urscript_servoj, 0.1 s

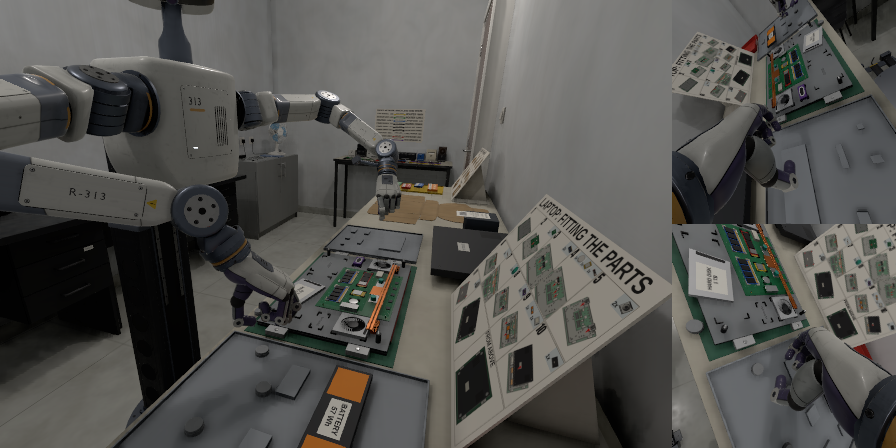R joints 61 75 -86 123 58 -45 19, 435 -272 55, -6 -10 -99, 79 60 -11, 15, tips 18 26 106, 17 68 108, 6 43 74, -9 40 66, -21 39 60. L joints 106 67 -132 96 -45 44 106, 495 323 91, 0 0 -100, -27 96 0, 34, tips 15 -13 109, 15 -80 110, 6 -44 75, -10 -40 66, -21 -39 60. Torso joints 716. Base. Camera 693 -665 380, -32 90 -30, 94 34 3
servoj([1.0663, 1.3174, -1.5002, 2.1492, 1.0106, -0.7852, 0.3239]) # right
rq_move(215) # right
set_thumb([0.018, 0.026, 0.106]) # right
set_index([0.017, 0.068, 0.108]) # right
set_middle([0.006, 0.043, 0.074]) # right
set_ring([-0.009, 0.040, 0.066]) # right
set_little([-0.021, 0.039, 0.060]) # right
servoj([1.8490, 1.1694, -2.2964, 1.6704, -0.7926, 0.7686, 1.8534]) # left
rq_move(165) # left
set_thumb([0.015, -0.013, 0.109]) # left
set_index([0.015, -0.080, 0.110]) # left
set_middle([0.006, -0.044, 0.075]) # left
set_ring([-0.010, -0.040, 0.066]) # left
set_little([-0.021, -0.039, 0.060]) # left
set_torso([0.716])
set_base([0.000, 0.000, 0.0000])

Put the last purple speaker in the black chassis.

servoj([1.0780, 1.4208, -1.5028, 2.0751, 1.2600, -0.7213, -0.0266]) # right
rq_move(212) # right
set_thumb([0.017, 0.025, 0.106]) # right
set_index([0.017, 0.069, 0.107]) # right
set_ring([-0.009, 0.040, 0.065]) # right
servoj([1.8501, 1.1690, -2.2973, 1.6711, -0.7941, 0.7684, 1.8550]) # left
rq_move(166) # left
set_base([0.000, 0.000, -0.0001])
